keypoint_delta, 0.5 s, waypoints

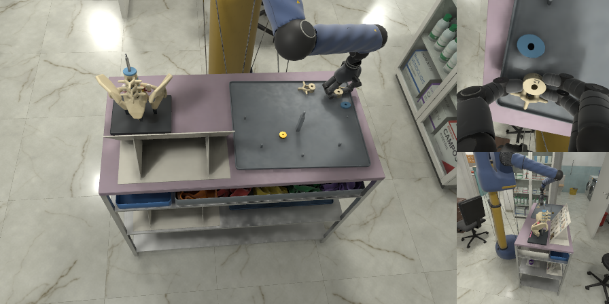R 565 1273 1066, 0 100 0, -95 0 -31, 31, tips 0 -27 158, 15 26 160, -15 27 160. Base. Camera 2159, 5 86 51, 100 -6 0

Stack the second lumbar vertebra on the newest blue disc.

R499461498486499496513499506t500505498i500494498m500494498 B500500500
